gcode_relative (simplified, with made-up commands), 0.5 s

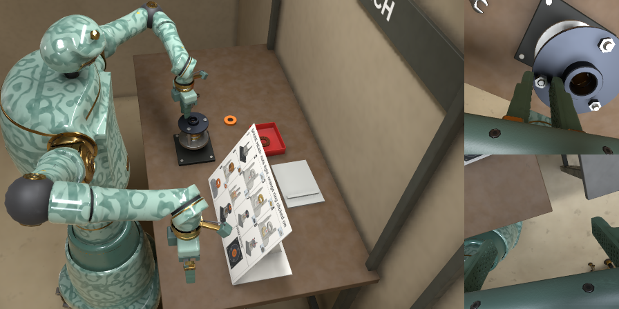R 330 -465 319, 0 0 -100, 0 -100 0, 110. L 353 213 162, 0 0 -100, 35 -94 0, 20. Base. Camera 322 -1011 1290, 12 66 -74, 99 -12 5

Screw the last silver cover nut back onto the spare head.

T2 G91 G1 X0.4 Y-0.4 Z-0.3 A0.1 B0.0 C13.8 S9.1
